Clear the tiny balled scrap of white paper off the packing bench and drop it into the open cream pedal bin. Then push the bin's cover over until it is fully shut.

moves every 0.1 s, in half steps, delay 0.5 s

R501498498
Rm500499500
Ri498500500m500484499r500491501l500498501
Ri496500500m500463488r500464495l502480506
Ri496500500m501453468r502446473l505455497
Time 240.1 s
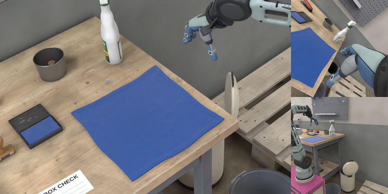C543 R517679479500600500440500580081t513490603i518589604m503589605r489590602l476588586e631644419

Ri497500500m502464463r502456456l506448473
Rm502483472l504466460
hold
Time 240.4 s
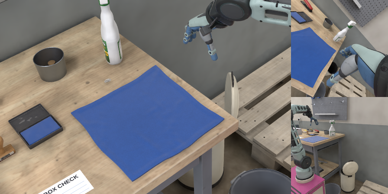C543 R517679479500600500440500580081t513490603i518589604m503589605r489590602l476588586e631644419

Rm500498494l500500487
Rt500501500m500500496r500500495l500501495
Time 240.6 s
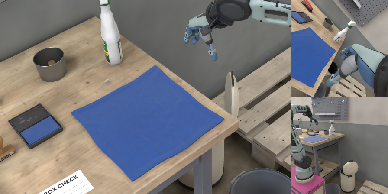C543 R517679479500600500440500580074t513490603i515589604m503563600r489567602l477576590e631644419

R487508506t500508501i500492501
R467522519500502500500t500511498i500489497
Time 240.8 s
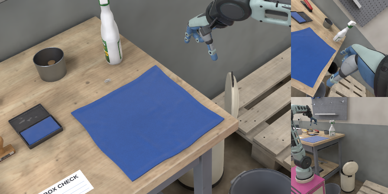C543 R517679479500600500440500580061t513490603i513589604m505538569r491534564l482532565e631644419

R445538531499504497500t500514492i500486491r500500499
R429548540499506497500t500513487i500488487
